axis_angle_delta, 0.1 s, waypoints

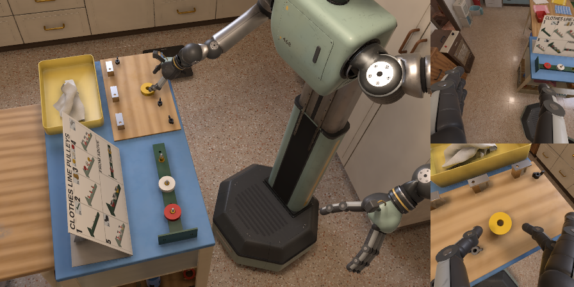R 359 -480 77, 47 -45 -76, -65 -76 5, 71, tips 0 -45 145, 23 102 129, 0 44 146, -23 103 129. L 392 474 468, 72 -15 -68, -27 -96 -7, 126, tips 0 76 145, 23 -74 147, 0 -74 147, -23 -74 147. Base. Camera 912 602 1431, -36 -43 -83, -82 56 7

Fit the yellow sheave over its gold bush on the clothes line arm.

right position: 0.1 0.0 -1.0; rotation: -0.70 -0.08 0.71 0.1; gripper: 7.1; thumb: 0.0 0.0 0.0; index: 0.0 0.0 0.0; middle: 0.0 0.0 0.0; ring: 0.0 0.0 0.0
left position: 0.1 0.1 -0.1
base: 0.0 0.0 0.0
